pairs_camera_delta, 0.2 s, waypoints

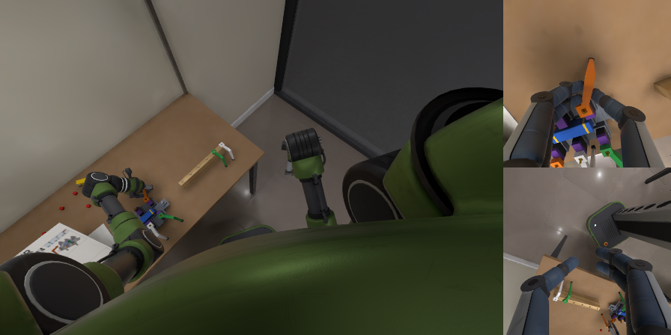R 144 -8 746, 2 49 87, -15 86 -49, 25, tips 0 -22 146, 12 21 147, -12 21 147. L -500 115 947, -6 32 94, 95 -27 15, 7, tips 0 12 146, 12 -11 147, -12 -13 147. Base. Camera 1006, 0 -38 -93

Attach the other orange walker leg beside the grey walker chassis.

R: position x=+0 y=+0 z=+0 grip=+1 thumb thumb_x=+0 thumb_y=+0 thumb_z=-1 index index_x=+0 index_y=+0 index_z=+0 middle middle_x=+0 middle_y=+0 middle_z=+0 | L: position x=+0 y=+0 z=+1 rotation rx=+0.1 ry=+0.0 rz=+0.0 grip=-7 thumb thumb_x=+0 thumb_y=-6 thumb_z=-2 index index_x=+0 index_y=+7 index_z=-2 middle middle_x=+0 middle_y=+6 middle_z=-2 | base forward=+0 left=+0 turn_left=+0.0
